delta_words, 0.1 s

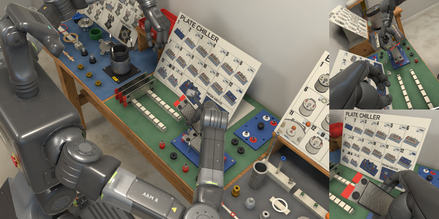R 102 948 813, -48 82 32, 62 6 78, 55, tips 15 11 124, 23 80 125, 6 81 125, -10 42 56, -22 42 51. L -39 832 1058, -12 98 -14, -74 1 67, 14, tips 15 -33 125, 24 -61 125, 6 -61 125, -10 -40 66, -22 -39 60. Base. Camera 1103, 0 75 67, 100 0 0

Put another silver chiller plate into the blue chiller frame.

R right 10 down 12 near 11 tipnear 6 cw 3 tipright 8 close 15t501512499i500495500m500494499r500500500l501500500 L down 40 away 13 cw 2 open 1t500500500m500500500r500500500l500500500 B500500500
